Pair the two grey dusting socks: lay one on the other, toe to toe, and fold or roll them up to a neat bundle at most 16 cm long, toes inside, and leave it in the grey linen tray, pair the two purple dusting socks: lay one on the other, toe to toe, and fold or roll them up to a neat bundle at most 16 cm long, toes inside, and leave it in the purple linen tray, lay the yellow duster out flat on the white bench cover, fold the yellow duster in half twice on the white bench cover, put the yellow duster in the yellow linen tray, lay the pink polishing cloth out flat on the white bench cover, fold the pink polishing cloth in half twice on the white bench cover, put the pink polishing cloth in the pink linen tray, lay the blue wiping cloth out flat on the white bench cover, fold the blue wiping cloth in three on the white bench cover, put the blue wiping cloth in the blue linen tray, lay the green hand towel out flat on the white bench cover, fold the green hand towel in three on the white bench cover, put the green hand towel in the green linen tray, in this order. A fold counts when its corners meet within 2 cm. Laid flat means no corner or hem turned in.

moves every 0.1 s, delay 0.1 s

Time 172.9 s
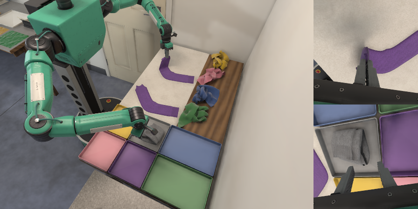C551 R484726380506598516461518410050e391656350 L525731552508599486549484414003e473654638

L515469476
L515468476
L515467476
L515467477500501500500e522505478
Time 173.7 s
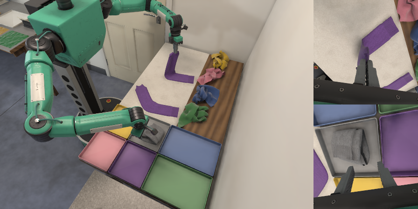C551 R484726380507598516461518410050e390656350 L538704531506599486544485412003e489660622

L513464469502506500500
L512464468502507500500
L511466466502507500500
L509469467501506500500
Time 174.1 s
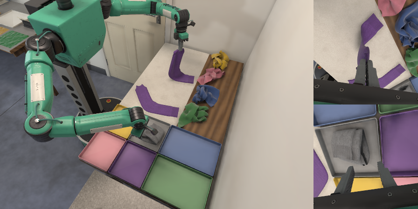C551 R484726380506598516461518410050e390656350 L544690518505599489536488407003e500660607

L505480479501504500500
hold
hold
hold
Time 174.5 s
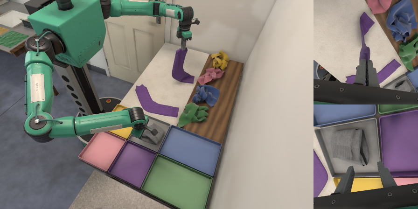C551 R484726380507598516461518410050e390656350 L546683510504599490531489406003e506658596

hold
hold
L502487484500503500500e509492482
L505474468501506500500e517480466
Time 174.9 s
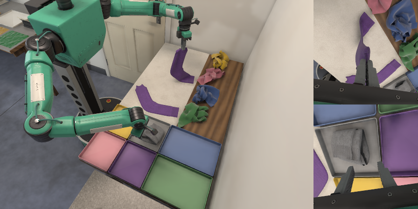C551 R484726380507598516461518410050e390656350 L546683510504599490531489406003e506658596

L505469459502507500500e519471458
L503471460502506500500e515466462
L500474462501506500500e512469462
Re502502501 L499476462501507500500e509469462
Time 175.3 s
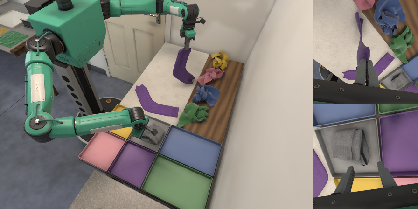C551 R484726380506598516461518410050e390656350 L549671494502600492522492403003e513647582

L497479461501507500500e508475459
L496480461501506500500e505482457
L494484461502506500500e503484457
L492485462502506500500e500478461
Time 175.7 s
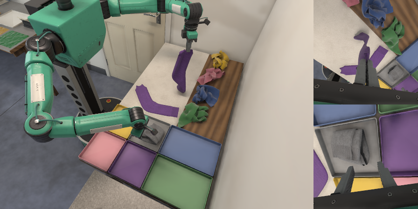C551 R484726380506598516461518410050e390657350 L548663477501600494513494401003e516636566

L489488464501505499500e499480463
L488491466501505500500e497489464
L489492467501505500500e496492464
L489495468501505500500
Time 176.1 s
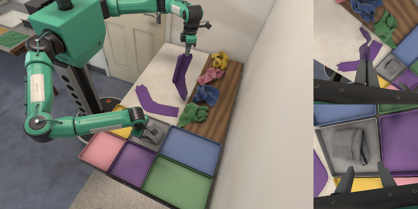C551 R484726380507598516461518410050e390657350 L544658461500600497505497400003e516629551

L489496470500505500500
L489498472500505500500
L489499475501504500500
L489500477501503500500
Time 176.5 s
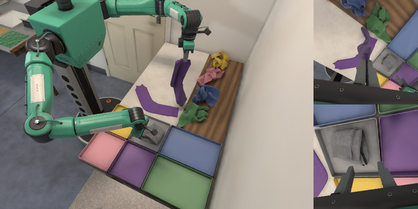C551 R484726380507598516461518410050e390657350 L540657448500600498499498400003e514627538

L490500479501503500500
L491500482500503500500
L491500484500503500500
L491500486500503500500
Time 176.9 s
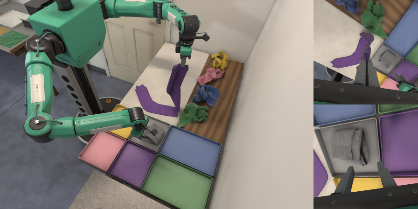C551 R484726380507598516461518410050e390657350 L536658439500600499494499400003e511626528

L493501489e495496484
L495500491500501500500
L496500494500501500500
L497500496
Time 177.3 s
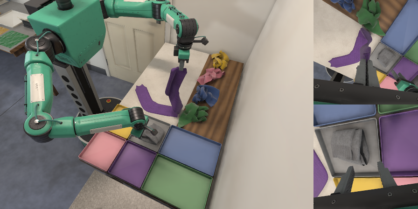C551 R484726380507598516461518410050e390656350 L533658434499600500492500400003e509625522

L499499499
hold
hold
hold
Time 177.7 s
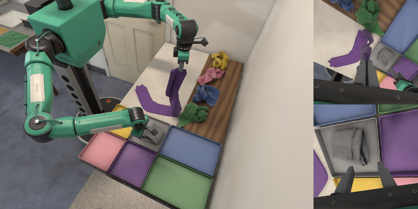C551 R484726380507598516461518410050e390656350 L533659433499600500491500400003e508625521

hold
L499499502
L499499503
L499499503500501500500
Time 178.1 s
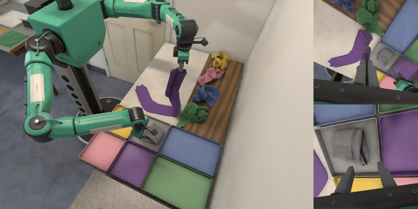C551 R484726380507598516461518410050e390656350 L533658433499600500491500400003e508625521

L499499503
hold
hold
hold
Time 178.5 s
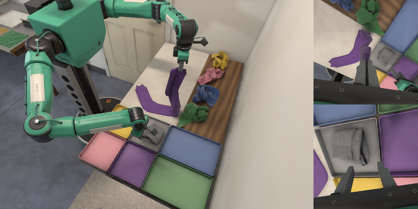C551 R484726380507598516461518410050e390656350 L533658433499600500491500400003e508625521

hold
hold
hold
hold
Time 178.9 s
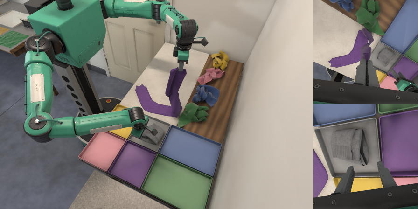C551 R484726380507598516461518410050e390656350 L533658433499600500491500400003e508625521

hold
hold
hold
hold
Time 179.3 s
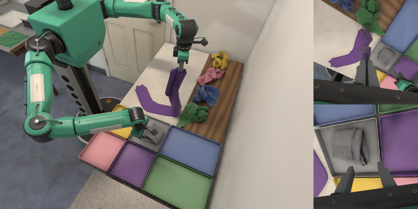C551 R484726380507598516461518410050e390656350 L533658433499600500491500400003e508625521

hold
hold
hold
hold
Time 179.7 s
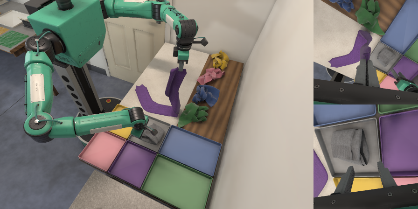C551 R484726380507598516461518410050e390656350 L533658433499600500491500400003e508625521

hold
hold
hold
hold
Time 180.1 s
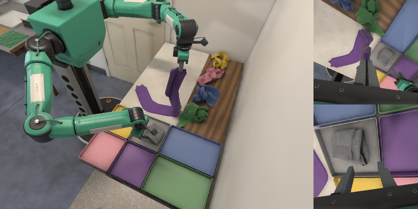C551 R484726380507598516461518410050e390656350 L533658433499600500491500400003e508625521

hold
hold
hold
hold
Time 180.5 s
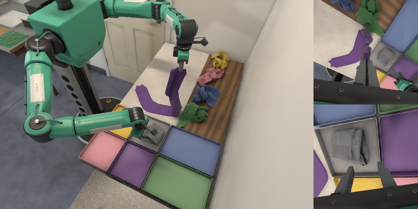C551 R484726380507598516461518410050e390656350 L533658433499600500491500400003e508625521

hold
hold
hold
hold
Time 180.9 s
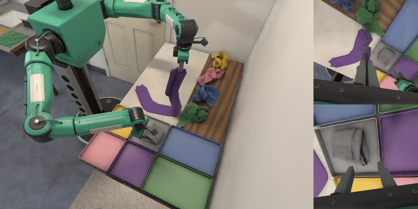C551 R484726380507598516461518410050e390656350 L533658433499600500491500400003e508625521

hold
hold
hold
hold
hold
